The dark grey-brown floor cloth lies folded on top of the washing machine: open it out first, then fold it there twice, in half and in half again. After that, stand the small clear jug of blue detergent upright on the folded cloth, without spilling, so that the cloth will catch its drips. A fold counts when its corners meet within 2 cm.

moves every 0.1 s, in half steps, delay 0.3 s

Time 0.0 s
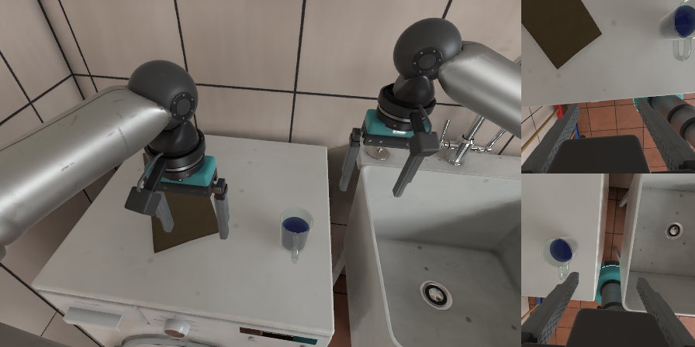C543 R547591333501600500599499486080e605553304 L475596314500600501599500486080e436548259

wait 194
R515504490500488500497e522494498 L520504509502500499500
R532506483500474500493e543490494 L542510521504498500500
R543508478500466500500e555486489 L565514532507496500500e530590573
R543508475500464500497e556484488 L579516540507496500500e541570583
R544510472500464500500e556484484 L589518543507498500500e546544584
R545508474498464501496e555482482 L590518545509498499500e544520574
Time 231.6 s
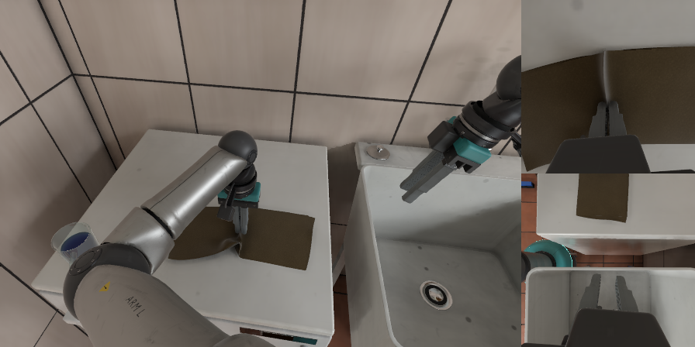C543 R566596336471595507522500598020e636556292 L490637345500600501599500487003e456582285

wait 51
L499486498
L500470500
L501458502
L500458500
L500460500
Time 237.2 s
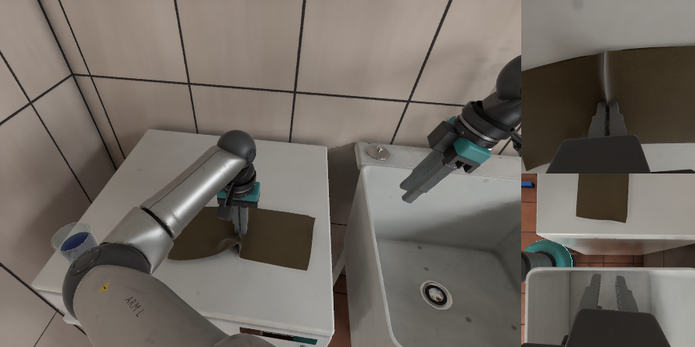C543 R566596336471595507522500598020e636556292 L490636344501600500599499487003e456581285

L498466501
L500480500
hold
hold
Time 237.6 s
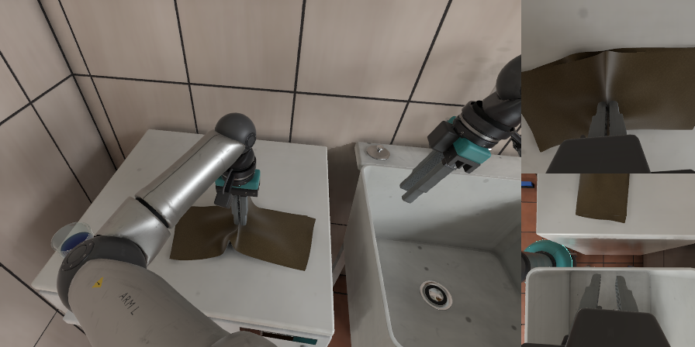C543 R566596336471595507522500598020e636556292 L490627344500600500599500487003e455579286

hold
hold
hold
hold
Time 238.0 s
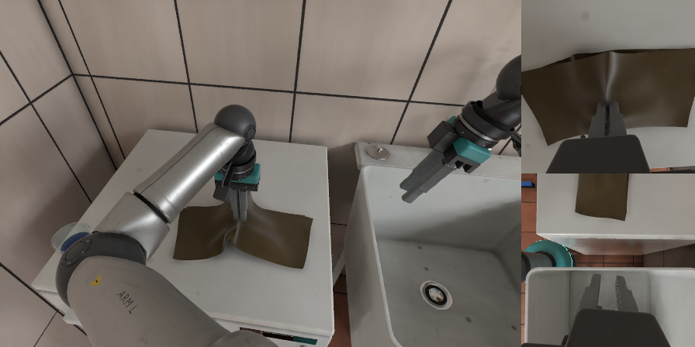C543 R566596336471595507522500598020e636556292 L490625344500600500599500487003e455578287

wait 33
L500516500
L500532500
L500538500
L500534500501500502513
L500520500
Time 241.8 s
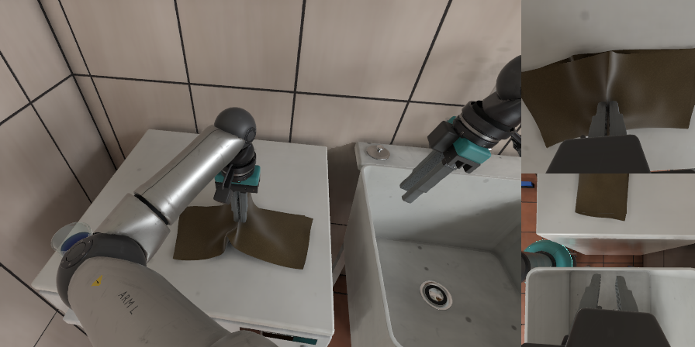C543 R566596336471595507522500598020e636556292 L490627344500600500599500487003e455578287

L500506500500500500500
hold
L500500500500500500512
hold
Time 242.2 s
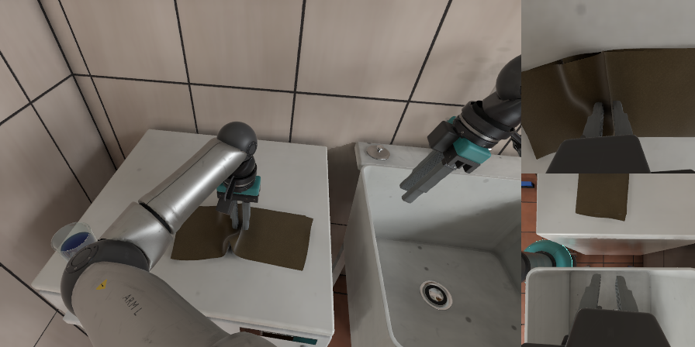C543 R566596336471595507522500598020e636556292 L490633345500600501599500487016e456581286

hold
hold
R496502500499500498497 L500496500
R478510502498500497500 L500474500
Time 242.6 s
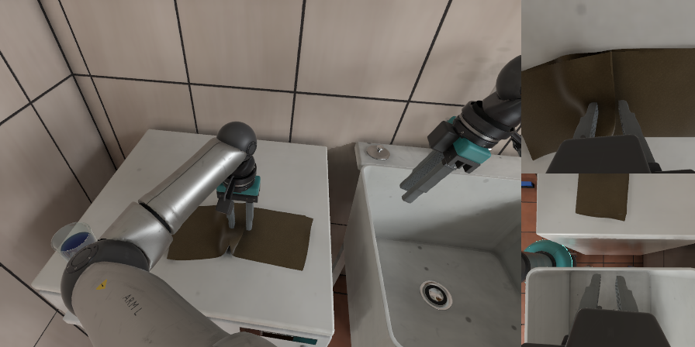C543 R566596336471595507522500598020e636556292 L490633345500600500599500487028e456581286

R454520503498502494495 L498450501
R427530501499500491500 L493432500
R411536502498500489496 L480426498500498500490e486462504
R404540501497500488500 L447448498500496500500e474460488
R405542503497500488500 L414476495499492498487e465466470
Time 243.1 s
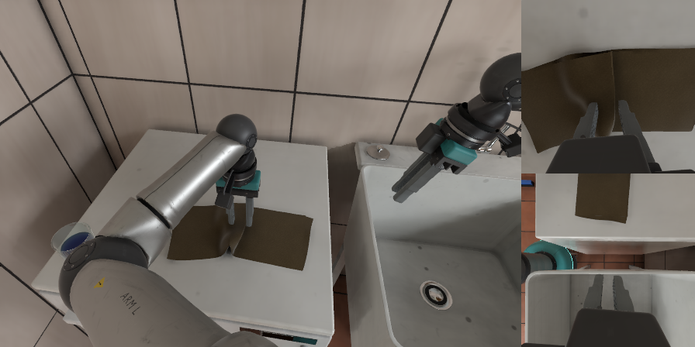C543 R561599337473596506522500597012e632556295 L490627344500600501599500487028e455579287

R408552504498500489500 L399492493499490498500
R417564503497500492500 L399502493500492500497
R436578503500500496500 L416528494501494502500
R453584504502500499503 L437554494498494501500
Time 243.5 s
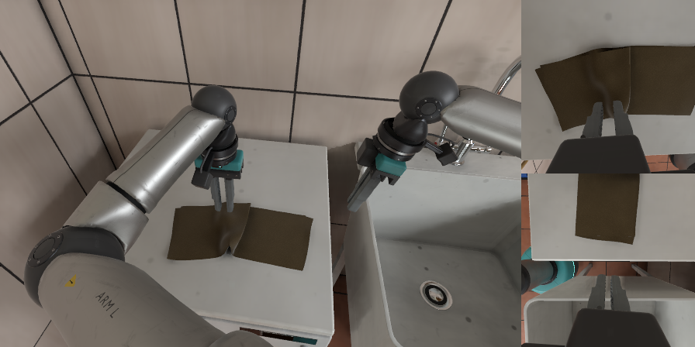C543 R541607337482598504522500598007e611558303 L479616344500600500600500490010e450571284

R467572504501500502503 L467558497
R479552504501500502503 L490548499
R489526502e489508497 L500528500
R498508501e498496501
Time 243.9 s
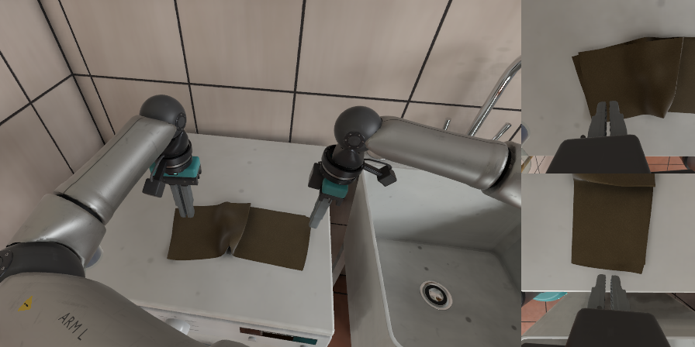C543 R527623338487599503522500598007e594564303 L461622342500600500600500496004e445569277

hold
hold
R500500500500500500503
R500500500500500500503
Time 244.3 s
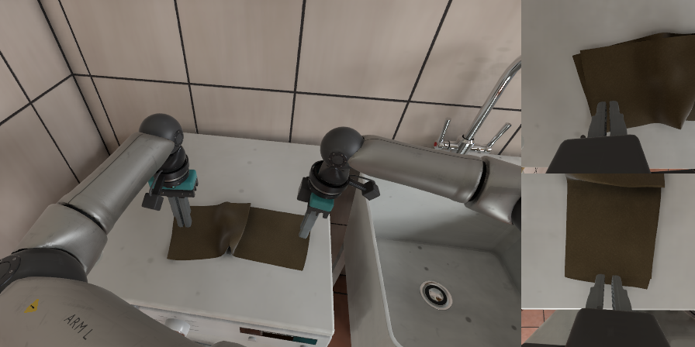C543 R524630339486599503522500598009e591567302 L460629343500600500600500496004e445570276

R500500500500500500497
hold
hold
hold
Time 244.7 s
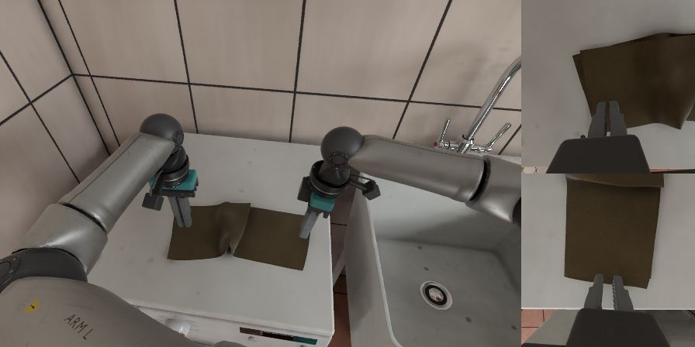C543 R524630339486599503522500598012e591567302 L460629343500600500600500496004e445570276

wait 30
R491514501 L495516503
R482528502 L488532507
R484532501 L490534506
R491526501 L496526505
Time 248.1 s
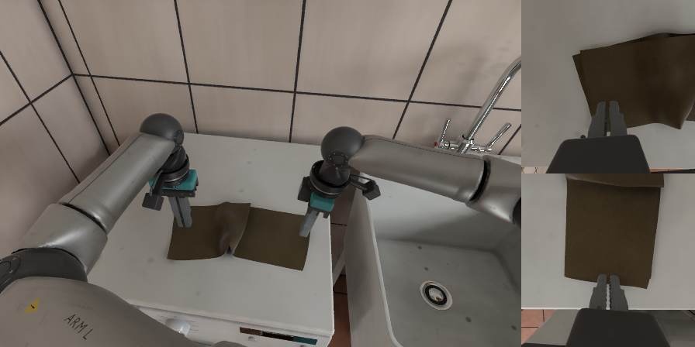C543 R524630339486599503522500598004e591567302 L460629343500600500600500496004e445570276

R497520499 L499520503
R498516501 L498518501
R500512500 L499512498
hold
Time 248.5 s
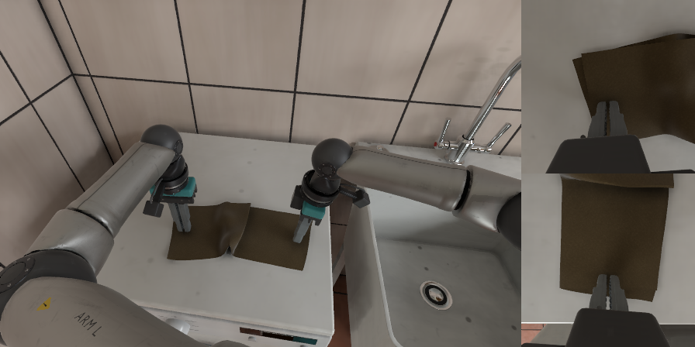C543 R521636339486599503522500598004e587570301 L458635344500600500600500496004e446573277

L500502500
R500504500
hold
hold
